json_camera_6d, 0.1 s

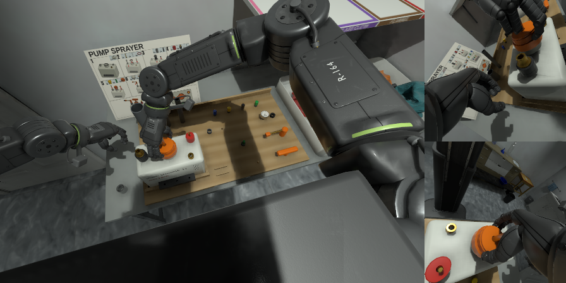R -147 13 529, 4 40 91, -40 84 -36, 52, tips 12 6 105, 20 70 105, 6 72 105, -8 34 52, -17 33 47. L -302 11 555, 0 48 88, -57 72 -40, 21, tips 12 -23 105, 20 -56 105, 5 -56 105, -8 -34 55, -18 -33 50. Base. Head -15 61. Camera 683, 0 -48 -88
{"right": {"position": [-0.147, 0.013, 0.529], "rotation": [0.914, 0.354, -0.197, -0.404, 0.843, -0.356], "gripper": 0.052, "thumb": [0.012, 0.006, 0.105], "index": [0.020, 0.070, 0.105], "middle": [0.006, 0.072, 0.105], "ring": [-0.008, 0.034, 0.052], "little": [-0.017, 0.033, 0.047]}, "left": {"position": [-0.302, 0.011, 0.555], "rotation": [0.823, 0.498, -0.272, -0.568, 0.722, -0.396], "gripper": 0.021, "thumb": [0.012, -0.023, 0.105], "index": [0.020, -0.056, 0.105], "middle": [0.005, -0.056, 0.105], "ring": [-0.008, -0.034, 0.055], "little": [-0.018, -0.033, 0.050]}, "base": [0.000, 0.000, 0.000], "head": [-0.264, 1.068]}

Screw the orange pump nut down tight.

{"right": {"position": [-0.147, 0.014, 0.531], "rotation": [0.531, 0.744, -0.405, -0.844, 0.506, -0.178], "gripper": 0.038, "thumb": [0.013, 0.023, 0.103], "index": [0.019, 0.062, 0.105], "middle": [0.005, 0.061, 0.104], "ring": [-0.008, 0.034, 0.051], "little": [-0.017, 0.033, 0.045]}, "left": {"position": [-0.303, 0.010, 0.555], "rotation": [0.823, 0.498, -0.272, -0.567, 0.722, -0.396], "gripper": 0.021, "thumb": [0.013, -0.023, 0.105], "index": [0.020, -0.056, 0.105], "middle": [0.005, -0.056, 0.105], "ring": [-0.008, -0.034, 0.056], "little": [-0.018, -0.033, 0.050]}, "base": [0.000, 0.000, 0.000], "head": [-0.264, 1.067]}
